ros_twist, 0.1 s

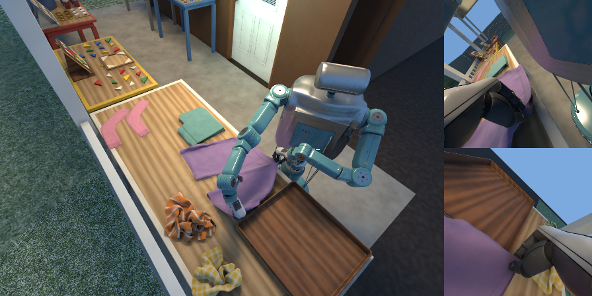R 669 -251 905, -6 -8 -99, 58 80 -10, 0, tips 14 35 125, 17 50 125, 5 50 125. L 262 -125 905, 0 0 -100, 42 91 0, 2, tips 13 -38 125, 21 -55 126, 5 -55 126. Base. Camera 1135 -189 1970, -60 -20 -77, -36 93 4

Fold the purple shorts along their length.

right_twist: {linear: {x: -0.042, y: -0.061, z: 0.099}, angular: {x: 0.27, y: -0.22, z: -0.04}}
right_gripper: {position: 0.000}
right_thumb: {thumb_x: 0.000, thumb_y: 0.000, thumb_z: 0.000}
right_index: {index_x: 0.000, index_y: 0.000, index_z: 0.000}
right_middle: {middle_x: 0.000, middle_y: 0.000, middle_z: 0.000}
left_twist: {linear: {x: -0.005, y: 0.010, z: 0.020}, angular: {x: 0.07, y: -0.05, z: -0.09}}
left_gripper: {position: 0.000}
left_thumb: {thumb_x: 0.000, thumb_y: 0.000, thumb_z: 0.000}
left_index: {index_x: 0.000, index_y: 0.000, index_z: 0.000}
left_middle: {middle_x: 0.000, middle_y: 0.000, middle_z: 0.000}
cmd_vel: {linear: {x: 0.000, y: 0.000}, angular: {z: 0.00}}
